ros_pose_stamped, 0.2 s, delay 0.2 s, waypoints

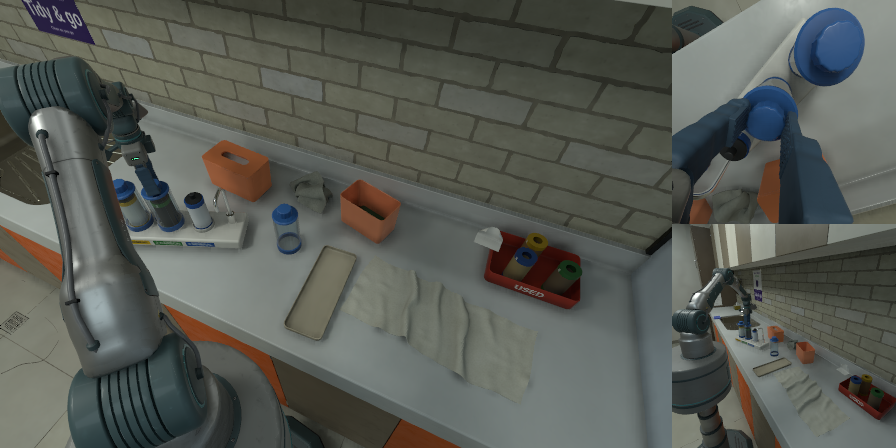R 414 567 208, 0 1 -100, 57 82 0, 40. Base. Camera 49 -263 901, 56 33 -76, 53 -85 1
pose: {position: {x: 0.4144, y: 0.5669, z: 0.2078}, orientation: {x: -0.296, y: -0.955, z: -0.003, w: 0.001}}
gripper: {position: 0.0404}
base: {forward: 0.0000, left: 0.0000, turn_left: 0.000}

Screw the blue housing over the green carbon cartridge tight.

pose: {position: {x: 0.4193, y: 0.5626, z: 0.2079}, orientation: {x: -0.418, y: -0.908, z: 0.000, w: -0.003}}
gripper: {position: 0.0309}
base: {forward: 0.0003, left: -0.0005, turn_left: 0.000}
